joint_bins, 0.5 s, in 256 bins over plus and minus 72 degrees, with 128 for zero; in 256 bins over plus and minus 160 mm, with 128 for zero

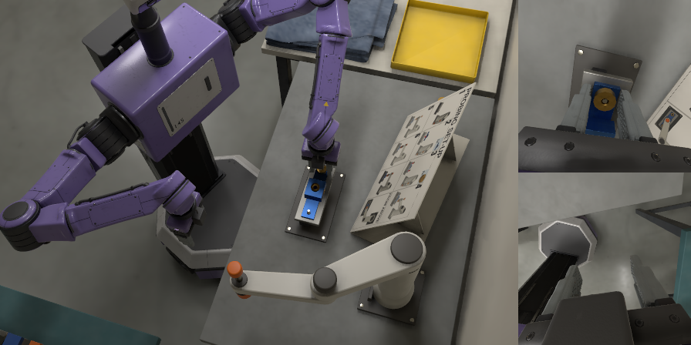R joints 140 68 59 130 -31 -111 69, 369 -240 1050, 0 0 -100, 42 -91 0, 68. L joints 129 30 41 112 -46 -66 16, 454 140 916, 0 0 -100, 89 46 0, 37. Torso joints 734. Base. Camera 950 -423 2361, -38 27 -89, 73 68 -10

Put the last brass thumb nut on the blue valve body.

128 128 128 128 128 128 128 183 135 119 119 127 137 138 173 100 128 128 128 128
